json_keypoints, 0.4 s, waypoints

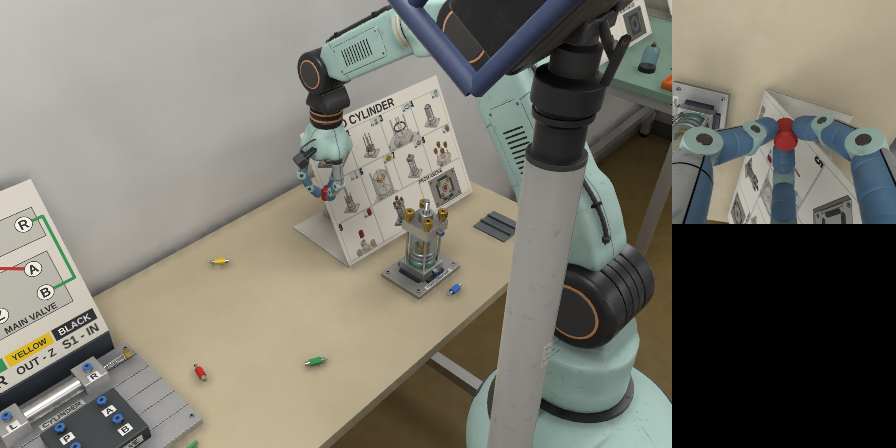R 528 53 211, 1 1 -100, 99 -11 1, 12, tips 0 -14 146, 13 8 146, -12 7 146. Base. Camera -307 653 916, 64 -47 -61, -60 -80 0
{"arm": {"points": [527.4, 51.8, 331.2, 512.1, 54.5, 211.1, 544.4, 50.9, 211.3], "thumb": [0.0, -13.5, 145.9], "index": [13.4, 8.1, 146.1], "middle": [-11.8, 6.5, 146.5]}, "base": [0.0, 0.0, 0.000]}

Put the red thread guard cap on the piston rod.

{"arm": {"points": [442.5, -66.3, 335.2, 432.6, -64.9, 215.2, 452.4, -67.1, 215.2], "thumb": [0.0, -5.6, 142.0], "index": [2.6, 2.4, 140.1], "middle": [-0.3, 0.1, 140.1]}, "base": [-0.1, 0.0, 0.000]}
